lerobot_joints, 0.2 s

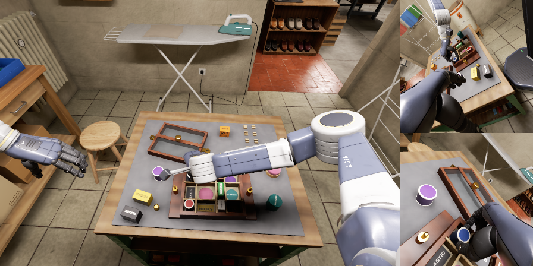R joints 18 75 -115 94 31 -62 92, 482 -8 68, 0 0 -100, 99 15 0, 15, tips 15 26 124, 16 67 125, 6 45 63, -10 43 56, -22 41 51. L joints 70 68 -68 75 101 -104 -86, 430 364 211, 0 0 -100, 3 100 0, 96, tips 15 12 123, 21 -106 124, 4 -106 125, -13 -107 122, -28 -104 102. Torso joints 677. Base. Camera 113 -5 697, 67 -6 -74, -9 -100 0
{"right_j1.pos": 18.5, "right_j2.pos": 75.1, "right_j3.pos": -115.2, "right_j4.pos": 93.5, "right_j5.pos": 31.3, "right_j6.pos": -61.6, "right_j7.pos": 91.8, "right_grip.pos": 15, "right_thumb_x.pos": 15.4, "right_thumb_y.pos": 26.5, "right_thumb_z.pos": 124.3, "right_index_x.pos": 15.6, "right_index_y.pos": 67.2, "right_index_z.pos": 125.4, "right_middle_x.pos": 6.4, "right_middle_y.pos": 45.1, "right_middle_z.pos": 63.1, "right_ring_x.pos": -10.0, "right_ring_y.pos": 43.0, "right_ring_z.pos": 55.9, "right_little_x.pos": -21.7, "right_little_y.pos": 41.4, "right_little_z.pos": 51.0, "left_j1.pos": 70.4, "left_j2.pos": 68.2, "left_j3.pos": -67.9, "left_j4.pos": 74.6, "left_j5.pos": 100.5, "left_j6.pos": -103.9, "left_j7.pos": -85.8, "left_grip.pos": 100, "left_thumb_x.pos": 15.0, "left_thumb_y.pos": 12.0, "left_thumb_z.pos": 123.1, "left_index_x.pos": 21.1, "left_index_y.pos": -105.7, "left_index_z.pos": 124.2, "left_middle_x.pos": 4.0, "left_middle_y.pos": -106.2, "left_middle_z.pos": 125.3, "left_ring_x.pos": -12.5, "left_ring_y.pos": -106.9, "left_ring_z.pos": 121.5, "left_little_x.pos": -28.1, "left_little_y.pos": -104.4, "left_little_z.pos": 102.2, "t1.pos": 677.1, "forward.pos": 0.0, "left.pos": 0.0, "turn_left.pos": 0.0}

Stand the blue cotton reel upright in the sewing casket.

{"right_j1.pos": 18.6, "right_j2.pos": 75.2, "right_j3.pos": -115.2, "right_j4.pos": 93.6, "right_j5.pos": 31.4, "right_j6.pos": -61.5, "right_j7.pos": 91.6, "right_grip.pos": 18, "right_thumb_x.pos": 15.3, "right_thumb_y.pos": 24.1, "right_thumb_z.pos": 124.3, "right_index_x.pos": 15.5, "right_index_y.pos": 69.7, "right_index_z.pos": 125.5, "right_middle_x.pos": 6.4, "right_middle_y.pos": 44.6, "right_middle_z.pos": 63.1, "right_ring_x.pos": -10.3, "right_ring_y.pos": 42.4, "right_ring_z.pos": 56.1, "right_little_x.pos": -21.3, "right_little_y.pos": 41.4, "right_little_z.pos": 51.0, "left_j1.pos": 70.4, "left_j2.pos": 68.2, "left_j3.pos": -67.9, "left_j4.pos": 74.6, "left_j5.pos": 100.5, "left_j6.pos": -103.9, "left_j7.pos": -85.8, "left_grip.pos": 100, "left_thumb_x.pos": 15.0, "left_thumb_y.pos": 12.0, "left_thumb_z.pos": 123.1, "left_index_x.pos": 21.1, "left_index_y.pos": -105.7, "left_index_z.pos": 124.2, "left_middle_x.pos": 4.0, "left_middle_y.pos": -106.2, "left_middle_z.pos": 125.3, "left_ring_x.pos": -12.6, "left_ring_y.pos": -106.9, "left_ring_z.pos": 121.5, "left_little_x.pos": -28.2, "left_little_y.pos": -104.4, "left_little_z.pos": 102.2, "t1.pos": 677.0, "forward.pos": 0.0, "left.pos": 0.0, "turn_left.pos": 0.0}
